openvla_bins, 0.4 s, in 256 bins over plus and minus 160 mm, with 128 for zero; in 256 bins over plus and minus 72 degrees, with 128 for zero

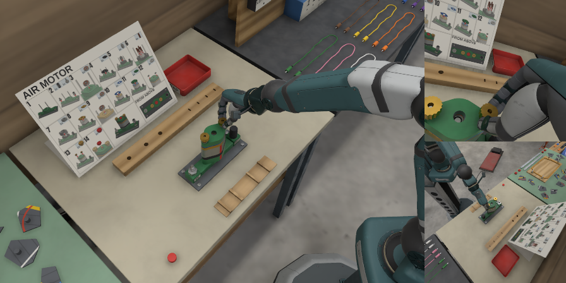R 31 -61 1023, -30 62 72, -37 -77 51, 16, tips 16 30 124, 15 62 126, 4 60 124. Base. Camera 964, 0 -58 -82

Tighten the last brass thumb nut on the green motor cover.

128 127 126 131 128 119 55 120 101 138 128 150 136 127 141 133 128 128 128
